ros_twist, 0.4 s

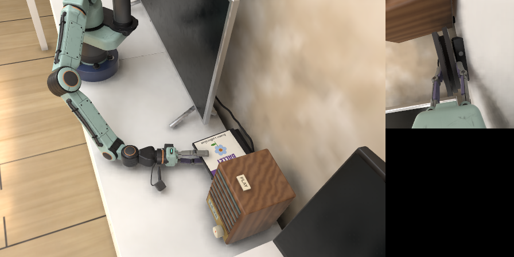R 207 487 40, -44 90 -1, 2 0 -100, 29. Camera 722 574 850, -59 -15 -80, -39 92 12

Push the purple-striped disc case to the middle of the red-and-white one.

twist: {linear: {x: 0.018, y: -0.009, z: 0.000}, angular: {x: 0.00, y: 0.00, z: -0.05}}
gripper: {position: 0.018}
